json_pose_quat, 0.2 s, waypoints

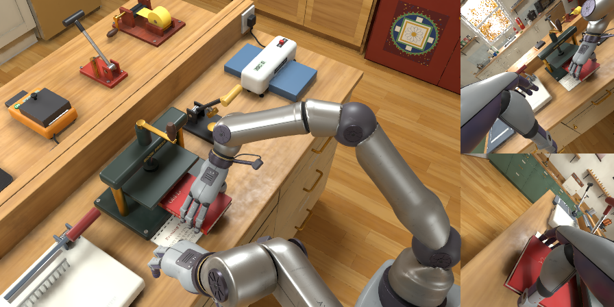R 577 -102 51, 10 -1 -99, 13 99 0, 106, tips 16 -14 135, 29 120 134, 5 118 137, -18 118 133. L 449 176 290, 0 0 -100, -97 23 0, 106, tips 17 12 136, 28 -115 137, 6 -116 138, -18 -116 134. Camera 238 449 1070, 28 -57 -77, -90 -44 0
{"right": {"position": [0.577, -0.102, 0.051], "rotation": [0.051, 0.067, 0.996, -0.002], "gripper": 0.106, "thumb": [0.016, -0.014, 0.135], "index": [0.029, 0.120, 0.134], "middle": [0.005, 0.118, 0.137], "ring": [-0.018, 0.118, 0.133]}, "left": {"position": [0.449, 0.176, 0.290], "rotation": [0.000, -0.620, 0.785, 0.000], "gripper": 0.106, "thumb": [0.017, 0.012, 0.136], "index": [0.028, -0.115, 0.137], "middle": [0.006, -0.116, 0.138], "ring": [-0.018, -0.116, 0.134]}}

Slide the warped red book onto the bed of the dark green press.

{"right": {"position": [0.609, -0.107, 0.045], "rotation": [0.053, 0.067, 0.996, -0.002], "gripper": 0.101, "thumb": [0.012, 0.012, 0.138], "index": [0.029, 0.104, 0.138], "middle": [0.005, 0.103, 0.139], "ring": [-0.017, 0.109, 0.135]}}
